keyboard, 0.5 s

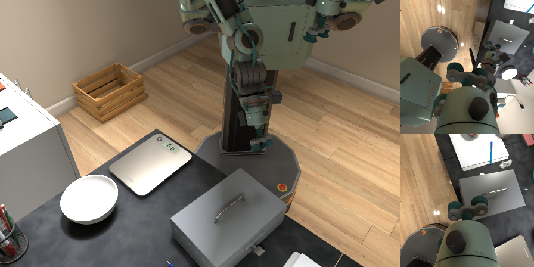R 154 595 585, 19 78 -59, -75 -27 -61, 40. L 261 353 698, -12 99 1, -75 -8 -66, 40. Camera 794, 0 68 73, 100 0 0

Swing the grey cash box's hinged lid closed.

R> a1 r6 w2 k3 l1
